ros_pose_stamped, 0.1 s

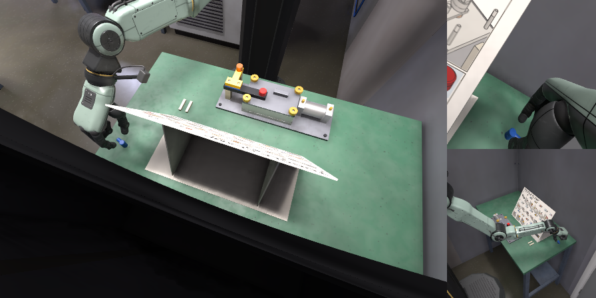R 758 -246 873, 4 0 -100, 98 -18 4, 17, tips 19 31 149, 20 82 151, 8 52 90, -13 48 80. Base. Camera 914 135 1405, -37 -14 -92, -33 94 -1
pose: {position: {x: 0.7581, y: -0.2463, z: 0.8728}, orientation: {x: 0.769, y: 0.639, z: 0.014, w: 0.015}}
gripper: {position: 0.0170}
thumb: {thumb_x: 0.0194, thumb_y: 0.0310, thumb_z: 0.1489}
index: {index_x: 0.0201, index_y: 0.0817, index_z: 0.1505}
middle: {middle_x: 0.0076, middle_y: 0.0524, middle_z: 0.0897}
ring: {ring_x: -0.0134, ring_y: 0.0484, ring_z: 0.0795}
base: {forward: 0.0000, left: 0.0000, turn_left: 0.000}

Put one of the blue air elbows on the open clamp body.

pose: {position: {x: 0.7601, y: -0.2463, z: 0.8687}, orientation: {x: 0.769, y: 0.639, z: 0.014, w: 0.016}}
gripper: {position: 0.0108}
thumb: {thumb_x: 0.0194, thumb_y: 0.0361, thumb_z: 0.1474}
index: {index_x: 0.0206, index_y: 0.0747, index_z: 0.1490}
middle: {middle_x: 0.0076, middle_y: 0.0525, middle_z: 0.0887}
ring: {ring_x: -0.0134, ring_y: 0.0484, ring_z: 0.0786}
base: {forward: -0.0002, left: 0.0000, turn_left: 0.000}
